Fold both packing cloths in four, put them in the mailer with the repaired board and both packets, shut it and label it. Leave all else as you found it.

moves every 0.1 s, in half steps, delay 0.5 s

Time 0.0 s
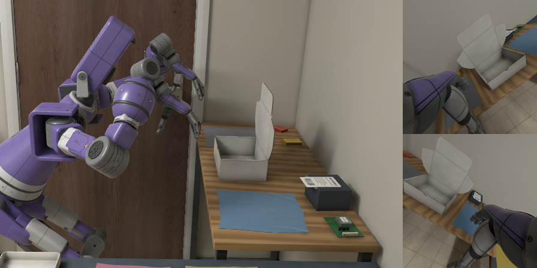C519 R491627628500600500600500499096t515488623i521606624m504606625r487607622e445631578 L495627731500600500400500500096t515512623i521394624m504394625r487393622e455625788

hold
R500496500 L500496500
R500488500e501490502 L500488500e500490500
R498478501e496478501 L498478501e496478499
R498468501e494468500 L498468499e494468500
R498458501e494462502 L498460499e497464497
R499450498e497456505 L500450500e498458492
R500446500499500498500e497450505 L500444500499500498500e498454492
R500454500e495456503 L500452500e495458497
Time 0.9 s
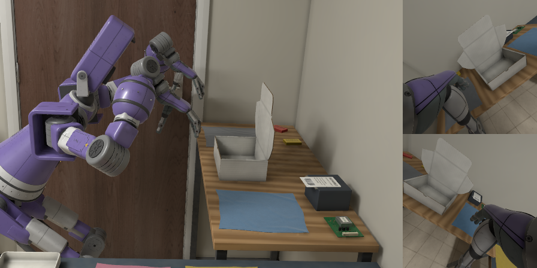C519 R491625628500600500600500499096t515488623i521606624m504606625r487607622e445630579 L495625731500600500400500500096t515512623i521394624m504394625r487393622e455624788

R500456500e494456502 L500456500e495458497
R500456500e494456502 L500456500e495458497
R500462500e496462501 L500462500e497464497
R500462500e496462501 L500464500e497464497
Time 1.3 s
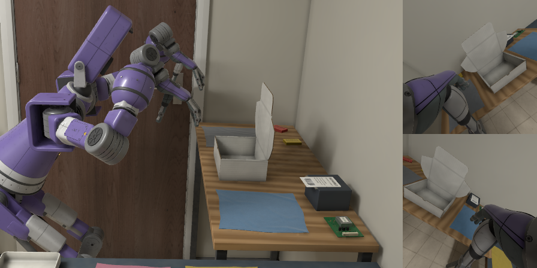C519 R491616628500600500600500499096t515488623i521606624m504606625r487607622e444622579 L495615731500600500400500500096t515512623i521394624m504394625r487393622e454616787

R500454500e497454503 L500454500e497456497
R500452500e495452503 L500452500e495454497
R500456500e494456502 L500456500e497458497
R500456500e494456500 L500458500e495460497
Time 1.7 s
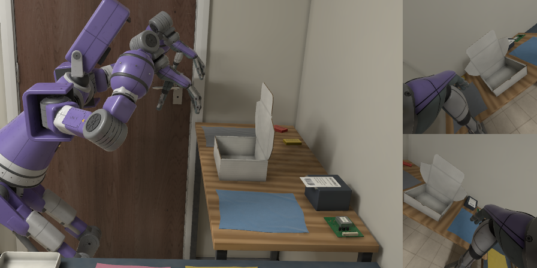C519 R490606628501600500600499499096t515488623i521606624m504606625r487607622e443612580 L495605731501600500400501500096t515512623i521394624m504394625r487393622e453607786

R500462500e494462500 L500462500e496466499
R498462501e494462500 L498462501e497466497
R498458501e492458500 L500458500e495460497
R500456500e492456500 L500456500e495458495
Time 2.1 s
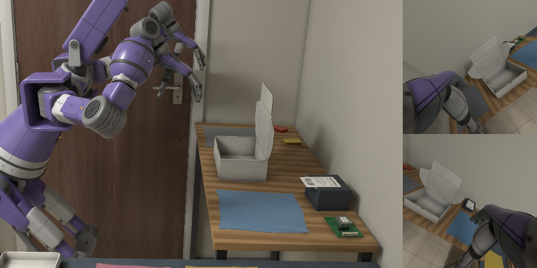C519 R490597628501600500600499499096t515488623i521606624m504606625r487607622e442603581 L495596731501600500400501500096t515512623i521394624m504394625r487393622e452598785

R500460500e492460500 L500460500e495462497
R500468500e492466500 L500466500e495470495
R500462500e489458499 L500462500e495466495
R500462500e487458499 L500464500e495466495
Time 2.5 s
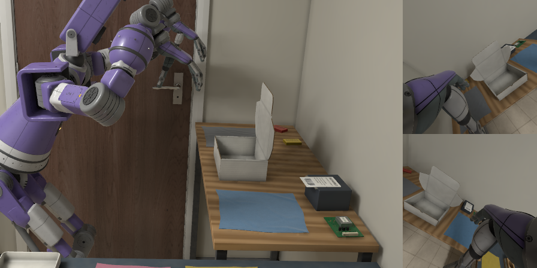C519 R490588628501600500600499499096t515488623i521606624m504606625r487607622e441594581 L495587731501600500400501500096t515512623i521394624m504394625r487393622e452590784

R500464500e488460501 L500466500e494468493
R502470501e485460498 L500470500e491470496
R504480499e482466496 L502480501e489474499
R504496499501500502500e489484497 L504494501501500502500
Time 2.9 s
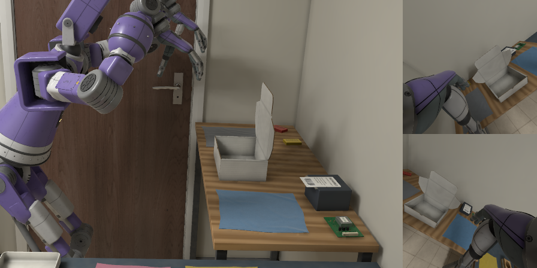C519 R490580628501600500600499499096t515488623i521606624m504606625r487607622e440585581 L495579731501600500400501500096t515512623i521394624m504394625r487393622e451582784

R502500499e496496499 L504500499
hold
hold
hold
